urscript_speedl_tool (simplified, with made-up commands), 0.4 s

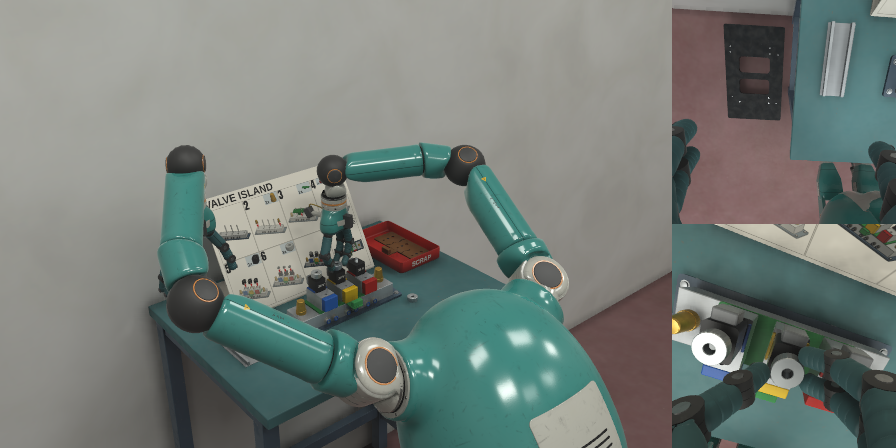R -24 879 1598, 0 100 0, 51 0 86, 22, tips 0 -20 145, 12 19 147, -12 19 146. L -290 745 1317, 0 100 0, 79 0 61, 126, tips 0 75 145, 12 -74 147, -12 -74 147. Base. Camera 1007, -1 44 90, 100 3 0

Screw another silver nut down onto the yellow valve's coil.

right: speedl(in_tool([-0.002, 0.000, -0.001, 0.00, 0.01, -2.04]), a=5)
right: rq_move(200)
right: set_thumb([0.000, -0.003, 0.000])
right: set_index([0.000, 0.005, 0.000])
right: set_middle([0.000, 0.004, 0.000])
left: speedl(in_tool([0.000, 0.000, 0.000, 0.00, 0.00, 0.00]), a=5)
left: rq_move(0)
left: set_thumb([0.000, 0.000, 0.000])
left: set_index([0.000, 0.000, 0.000])
left: set_middle([0.000, 0.000, 0.000])
set_base([0.000, 0.000, 0.000])
